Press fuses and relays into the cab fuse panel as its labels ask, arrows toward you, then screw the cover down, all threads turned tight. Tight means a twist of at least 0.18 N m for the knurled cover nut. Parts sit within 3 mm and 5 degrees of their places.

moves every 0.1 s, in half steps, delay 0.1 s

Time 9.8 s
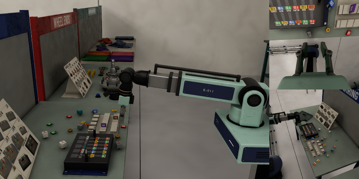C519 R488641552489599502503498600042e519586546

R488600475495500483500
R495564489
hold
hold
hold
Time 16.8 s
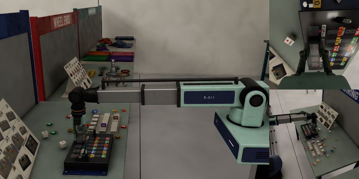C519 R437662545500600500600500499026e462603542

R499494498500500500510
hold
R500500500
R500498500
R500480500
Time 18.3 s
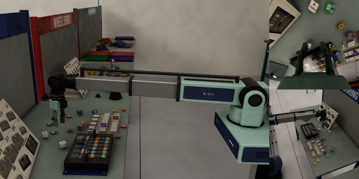C519 R405649561497600501536501593042e434591555

R379544564503362497500
R404554550502390495500
R432558534502420495500
R461544520500452496500
hold
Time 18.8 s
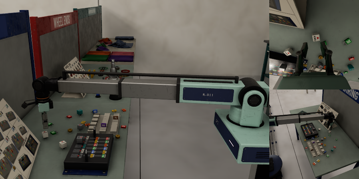C519 R385658571500600500458500591042e411599566

hold
hold
hold
hold
R500512500500498500500
R500526500500496500500
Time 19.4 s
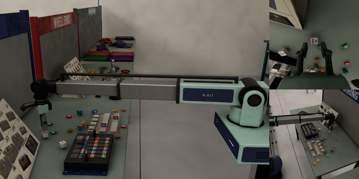C519 R383660572500600500452500588042e408602567

R498538501
R498544501
R500542500
R500538500
R500528500
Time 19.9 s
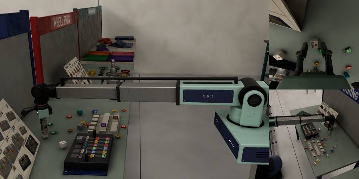C519 R383667572500600500450500587042e407608567

R500518500
R500510500
hold
R500502500500498500473
hold
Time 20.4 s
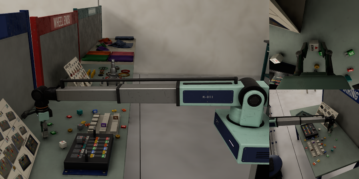C519 R383670572500600500450500587042e407611567

hold
hold
hold
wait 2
R500490500
R500480500
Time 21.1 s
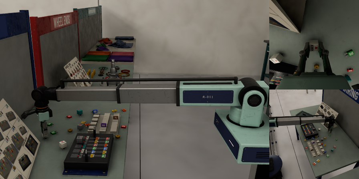C519 R383670572500600500450500586026e407611567

R500460500
R500450500
R500456500
hold
hold
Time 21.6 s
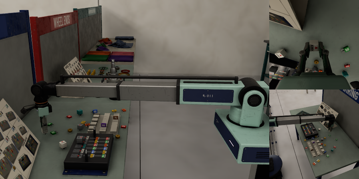C519 R383663572500600500450500586026e407605567

hold
hold
R519474494500522504500
R540450488500546506500
R573436477500580506500
R596440470499606507500
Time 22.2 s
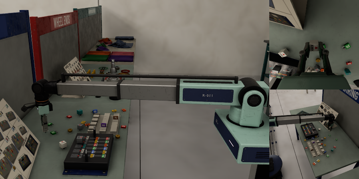C519 R385660571499600500458500591026e410601567

R609458464497624503500
R615470464495632504500
R619478462494634502500
R619486462494634500500
R619494462493634499500
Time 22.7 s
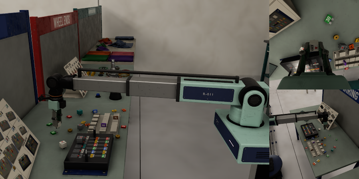C519 R406651565496600501535501594026e433594560

R619502462495634498500
R614512462495630498500
R607522465496620495500
R586532473498598494500
R563538481497574493500
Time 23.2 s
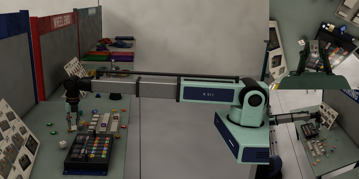C519 R429651557497600500595503531026e455594553

R539532489498546494500
hold
hold
hold
hold
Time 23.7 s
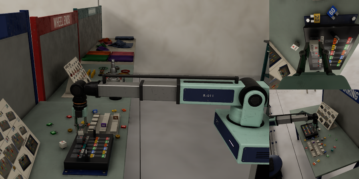C519 R437657555500600500600500498026e461599551

hold
R500506500
R500510500
R500518500
R500520500
R500520500
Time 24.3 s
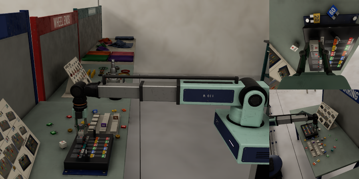C519 R437659555500600500600500498026e461600551

R500520500
R500524500
R500528500
R500526500
hold
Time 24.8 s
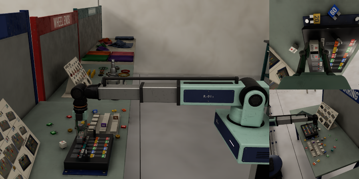C519 R437661555500600500600500498026e462602551

hold
R500506500
R500498500
R500496500
hold
hold
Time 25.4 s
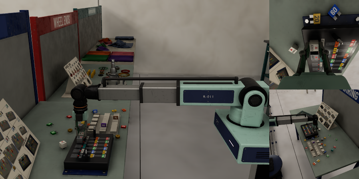C519 R437662555500600500600500498026e462603552

R500496500500500500514
R500496500500500500510
hold
hold
R500496500
R500482500
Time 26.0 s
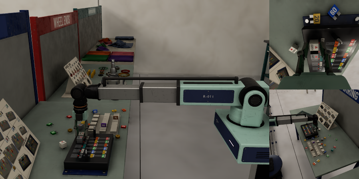C519 R437661555500600500600500498037e462602551

R499462503500496500500
R493438525502478504500
R487424553503456507500
R479436591503426507500
R472458622504402505505
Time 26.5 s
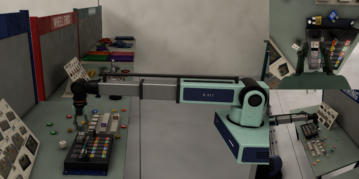C519 R436653558498600500600501508037e462595554

R466486639505386502500
R465510646506380500500
R467532641506384498500
R471548629504394494500
R479560597501418493500
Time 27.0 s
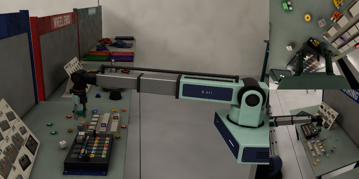C519 R430650584496600501570502572042e456593576

R485560564500444494500
R493544535498468496500
R497526514
hold
hold
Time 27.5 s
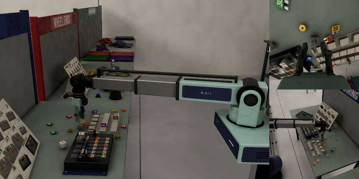C519 R427660597500600500537501593042e451601589

hold
hold
R500512500
R500526500502500499500
R500538500
R500544500
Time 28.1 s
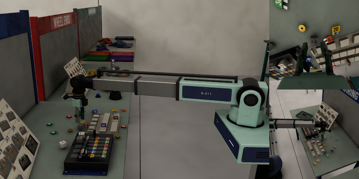C519 R427661597500600500536500593042e451603589

R500542500
R500536500
R500526500
R500520500
hold
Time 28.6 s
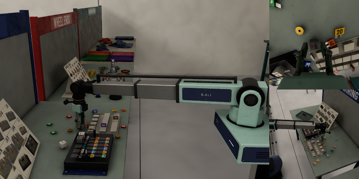C519 R427669597500600500536500593042e451610589

hold
hold
R500500500500500500473
hold
hold
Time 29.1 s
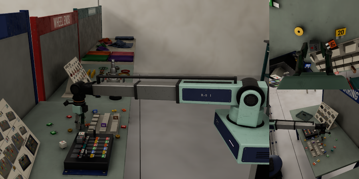C519 R427670597500600500536500593041e451611589

hold
hold
hold
R500494500
R500486500
R500470500
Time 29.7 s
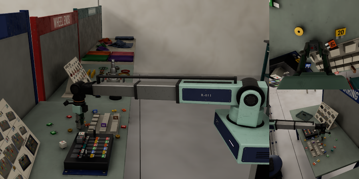C519 R427670597500600500536500593026e451611589

R500454500
R500452500
R500466500
hold
hold
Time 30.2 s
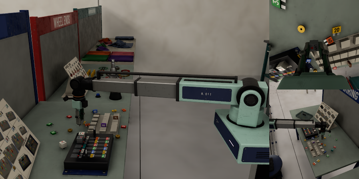C519 R427663597500600501536500593026e451604589

R500498500
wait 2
R501470482502490504500
R503442460502474506500
R508426419503450507500
R511428385505426507500
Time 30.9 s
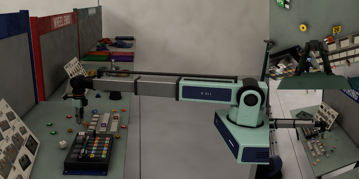C519 R427659595499600501532500595026e452601587

R515446358504408505500
R516460342503398503500
R518474337504394500500
R517484335504392500500
R518494333504392498500
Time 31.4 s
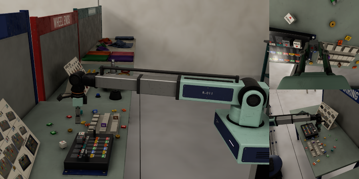C519 R430648569495600502474497596026e457591562

R518500333503390497500
R518508333503390497500
R517516335502390495500
R518526344502396495500
R517534357501404493500
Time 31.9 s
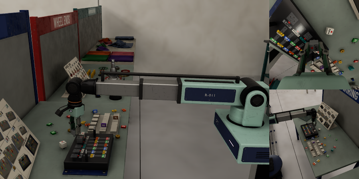C519 R433648536495600501415496553026e461591534

R514540386501424493500
R510542418500444494500
R506532452500466494500
R503520475
hold
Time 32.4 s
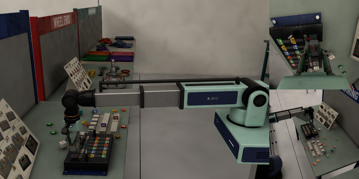C519 R436656514500600500400500505026e461598515

hold
hold
hold
R501504502
R501510502
R501516502
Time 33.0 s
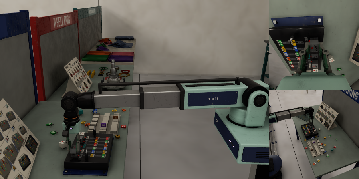C519 R436657513501600500400501502026e461599514

R500520500
R500520500
R500520500
R500522500
R500528500
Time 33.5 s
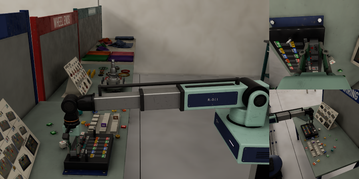C519 R436660513501600500400500502026e461602514

R500526500
hold
hold
R500506500
R500496500
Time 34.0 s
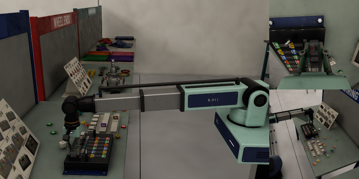C519 R436662513500600500400500502026e461603515

R500494500
hold
hold
R500494500500500500515
R500494500500500500510
hold
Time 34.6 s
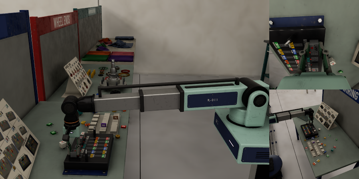C519 R436662513501600500400501502026e461603515

R500496500
R500498500
R500482500
R498458505501504502500
R480434530500522504500
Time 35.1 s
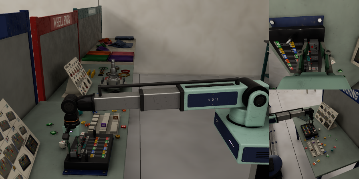C519 R436659513501600500400501502037e461602515

R459422562499544509500
R433440601499568507500
R416470627498586505505
R409512641496594502500
R410542638497592499500
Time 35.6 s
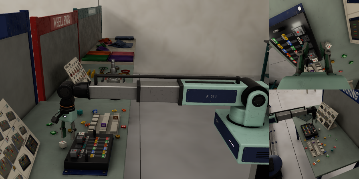C519 R426649529497600500408497539040e454592526

R432562608498572496500
R454566573500550494500
R477550538
hold
hold
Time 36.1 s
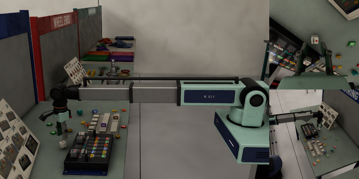C519 R414659546500600500430500572042e440600543

hold
hold
R500514500500502500500
R500526500
R500538500
R500544500
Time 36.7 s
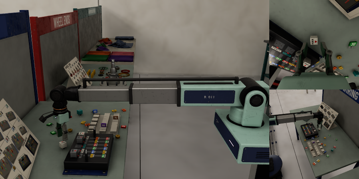C519 R414661546500600500432500573042e439603544

R500542500
R500536500
R500526500
R500520500
hold
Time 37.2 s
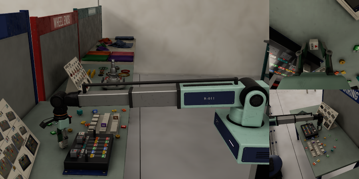C519 R414669546500600500432500573042e439610544

hold
hold
R500500500500500500473
hold
hold
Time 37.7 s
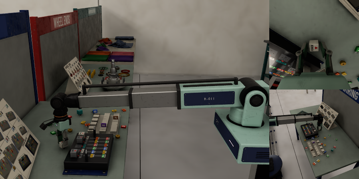C519 R414670546500600500432500573042e439611544

hold
hold
hold
R502496499
R502486499
R500470500
